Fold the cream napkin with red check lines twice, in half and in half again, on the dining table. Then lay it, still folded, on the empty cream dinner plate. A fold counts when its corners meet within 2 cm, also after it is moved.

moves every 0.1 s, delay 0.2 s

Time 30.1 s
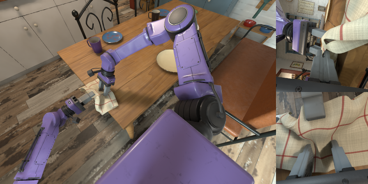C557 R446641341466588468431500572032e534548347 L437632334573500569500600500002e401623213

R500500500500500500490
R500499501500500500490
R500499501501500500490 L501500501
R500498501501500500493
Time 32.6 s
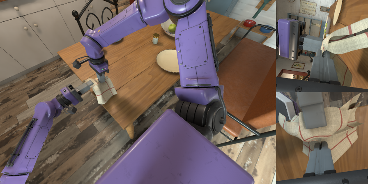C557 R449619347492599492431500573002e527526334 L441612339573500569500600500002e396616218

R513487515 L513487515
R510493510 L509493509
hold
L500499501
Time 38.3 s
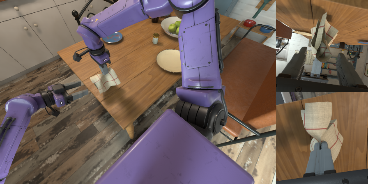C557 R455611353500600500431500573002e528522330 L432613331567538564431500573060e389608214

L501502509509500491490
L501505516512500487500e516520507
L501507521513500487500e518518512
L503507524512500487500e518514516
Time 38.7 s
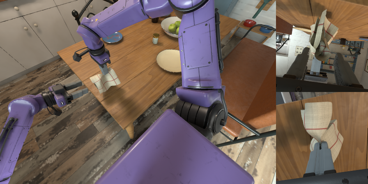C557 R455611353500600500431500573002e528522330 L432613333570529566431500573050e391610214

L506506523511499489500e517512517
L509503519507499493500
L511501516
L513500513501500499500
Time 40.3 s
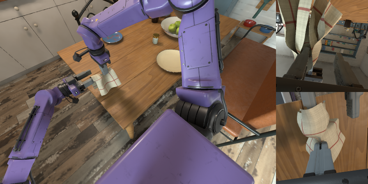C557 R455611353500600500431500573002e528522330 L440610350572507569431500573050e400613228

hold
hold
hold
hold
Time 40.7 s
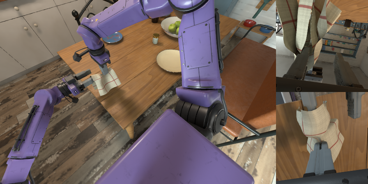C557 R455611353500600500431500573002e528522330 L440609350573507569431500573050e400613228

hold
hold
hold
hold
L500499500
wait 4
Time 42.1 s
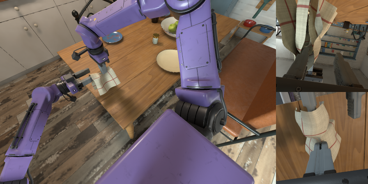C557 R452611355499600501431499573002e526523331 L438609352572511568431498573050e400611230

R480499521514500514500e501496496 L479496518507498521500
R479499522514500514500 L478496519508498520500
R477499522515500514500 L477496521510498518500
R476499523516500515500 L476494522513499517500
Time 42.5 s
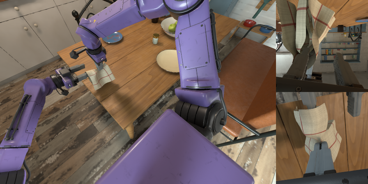C557 R445611363485598515433479571002e526523330 L430609358567523570433478571050e400605236

R476499523516500515500 L477494522515499516500
R476498524516500516500 L478494521516499515500
R476498524516500515500 L479495521515499515500
R478499522515500515500e474492480 L480495520514499514500e511484517
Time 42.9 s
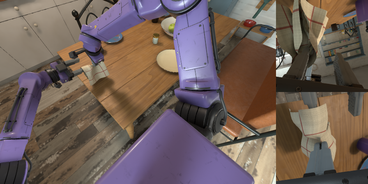C557 R437611371469589533439455565002e524521329 L422607366562524575439454565050e402600242

R480499518513500513500e469492475 L483496517512499512500e510482516
R487499511e475493479 L488496511508499508500e506486511
Re486497488 Le503493505
R499499501501500501500 L499500501501500501500
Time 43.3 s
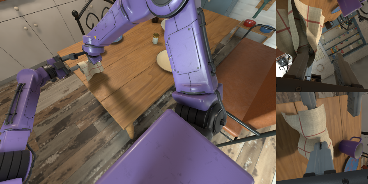C557 R430611378455576547448435555002e516519323 L416605373558521579448435556050e406595248

hold
L500500500
hold
hold
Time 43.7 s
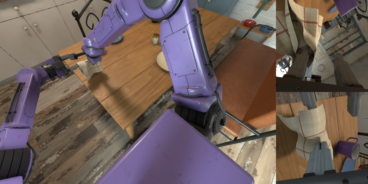C557 R429611379454574548449433554002e512519320 L415605373557521579449433554050e407593249

hold
hold
hold
hold
hold
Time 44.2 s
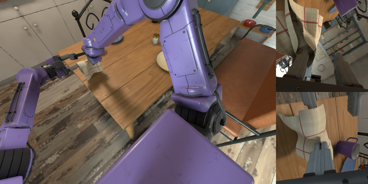C557 R429611379454574548449433554002e512519320 L415605373557521579449433554050e407593249

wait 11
R500501500 L498505503
R500502500 L496509506
R500503501 L498512509
R499504501 L502510510
R499504501 L506505507
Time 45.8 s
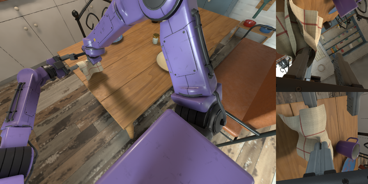C557 R429611379454574548449433554002e512519320 L414606374557521579449433554050e409592251

R500504500 L507500502e496500497
R500504499 L505497497e484507487
R500503499 L503497493e481509484
L502497494
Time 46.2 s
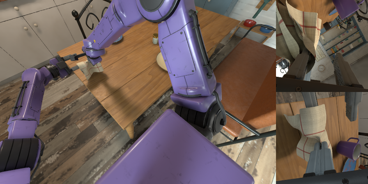C557 R429612379454574548449433554002e511519320 L415608377557521579449433554050e413589255

hold
hold
hold
hold
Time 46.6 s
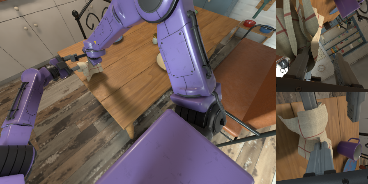C557 R429613379454574548449433554002e510519320 L416608375557521579449433554050e409591251

hold
R500500500
hold
hold
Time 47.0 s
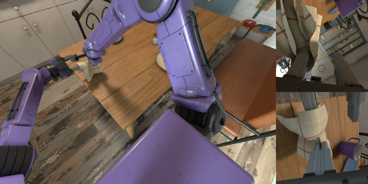C557 R429613379454575548449433554002e510519320 L416608375557521579449433554050e409591251

hold
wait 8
R502505497 L503505497
R505510494 L506510494501500500500
R510514490501500500500e491497488 L510513489502500501500
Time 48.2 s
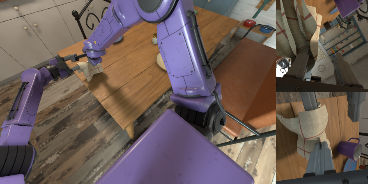C557 R429613379454574548449433554002e510519320 L416608375557521579449433554050e409591251

R513513486501500501500e504497499 L513512486503500503500
R517511483502500502500e520499513 L517509482505500505500
R518508481502500503500 L520507480506500506500
R518506481503500503500 L521505479507500506500
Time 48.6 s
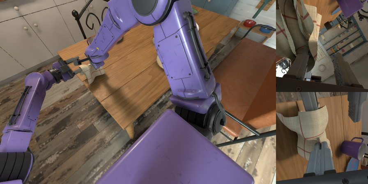C557 R432617377454574549449433554002e509519317 L419611372557520580450432553050e405597246

R518505481503500503500 L520504479507500507500
R517505481503500503500 L520504479508500507500
R518506481503500503500 L520504479508501507500
R518507481503500503500 L521505479508501507500
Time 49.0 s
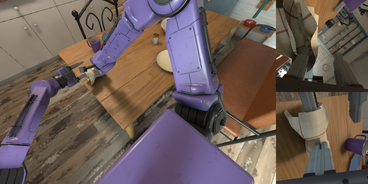C557 R438620370452571551451430552002e518519323 L426613365555518582455424547050e399603236

R518507481503499503500 L519505480507501507500
R515507483503499503500 L518506481506500506500
R513507485 L515506484506500505500
R509505491502500501500 L510504489
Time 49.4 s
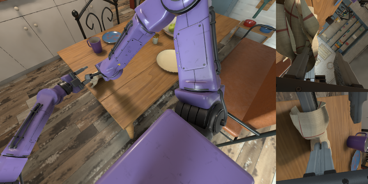C557 R444622363449567554454426549002e525520328 L433615358554515583462416540050e396607228

L505502495502500502500
R501501499
hold
hold
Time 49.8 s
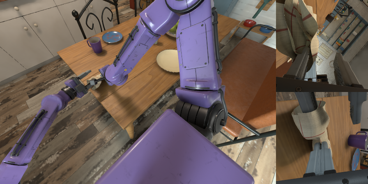C557 R448624359448565555455424547002e527521329 L437617353553513584466413535050e395609224

hold
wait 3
R505502496502500502500 L504501495502500502500
R509503491505500505500 L509502490504500504500
R514505486507500507500 L515504484506500506500
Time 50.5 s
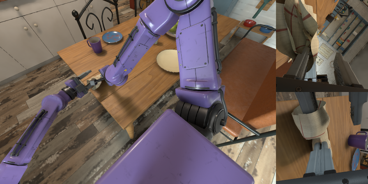C557 R448624359448565555455424547002e527521329 L437617353553514584467413535050e395609224

R516506483509500509500 L519505481507501506500
R518507481509500509500 L520506479508501507500
R518509480509500509500 L520508479508500507500
R518510481509500508500 L520509479508500507500e503513483
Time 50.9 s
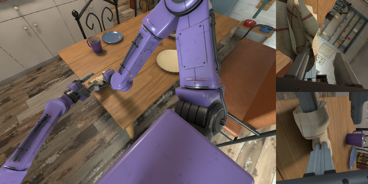C557 R451625355443557560461418541002e527524332 L441618349552512584472409530050e394611221

R517511481508500508500 L520511479507500507500e504514483
R517511482507500507500 L520511480507500507500e506515484
R517512482506500507500 L519511481507500507500e506513485
R515511484505500505500 L517510483506500506500e506512487
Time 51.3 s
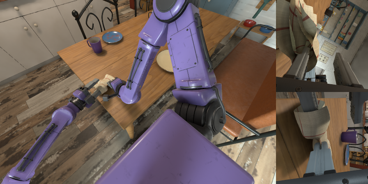C557 R458629349438544565469410532002e521529334 L448621342552508585480404521050e394615215

R512510487504500504500 L514509486505500504500e506511488
R507506492 L509506491
hold
R501501499501501501500 L501501499
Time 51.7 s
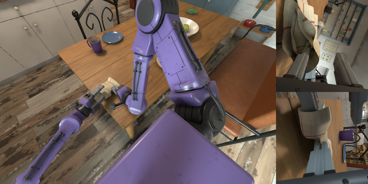C557 R463633343435536567475407526002e510535334 L454625335551505586487402514050e396619210

hold
hold
R500500500500500500500
hold
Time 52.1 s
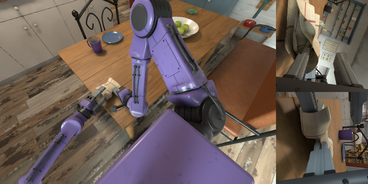C557 R464634342435534568477406525002e507537333 L455626334551505586488402513050e397620209

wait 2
L496499493
L490499486
R500499500 L483499480
R500499500 L478499478
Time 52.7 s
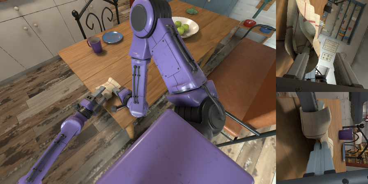C557 R464634342435534568477406525002e507537333 L455626334551505586488402513050e397620208

L472498481
L468498486
L465498494
L466499501
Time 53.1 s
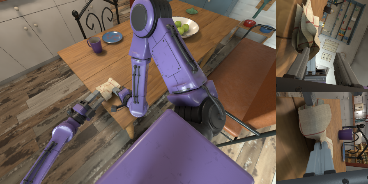C557 R464634342435534568477406525002e507536334 L447625327551505586488402513050e397622199

L470499506
L476499508
L484499507
hold
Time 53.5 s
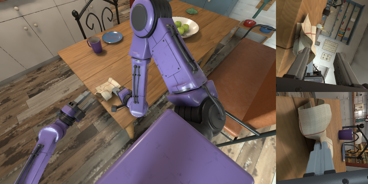C557 R464634342435534568477406525002e507536333 L436625326551505586488402513050e398623196

hold
hold
hold
R499503501497500497500
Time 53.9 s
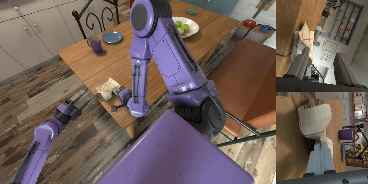C557 R464634342435534568477406525002e507536333 L432625328551505586488402513050e398623197

R499506501494500494500
R499508501491500492500
R499508501490500491500
R499508501491500491500
R499507501492500492518
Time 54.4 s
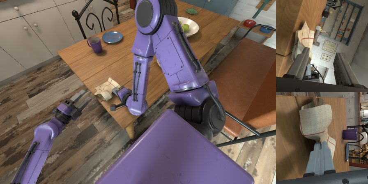C557 R464635342438541566472409530002e512535335 L432625328551505586488402513050e398623197

R500505500494500494500
hold
hold
hold
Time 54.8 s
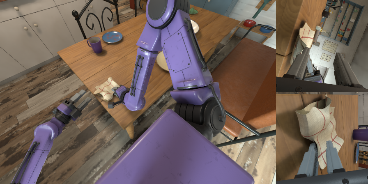C557 R464638343442553562463416539020e519533336 L432625328551505586488402513050e398623197

hold
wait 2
R501499500497500497508 L504501496
R501497499493500493519 L508502492
R502495499489500489500 L512503487
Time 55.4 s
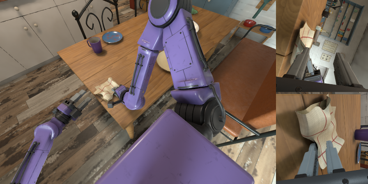C557 R464638342443555561462416540020e519532336 L432625328551505586488402513050e398623197

R502495498486500487500 L514502485
R502496497485500486500e520475484 L515503484
R503497496484500486500 L515503484
R505497494485500485500 L514503486
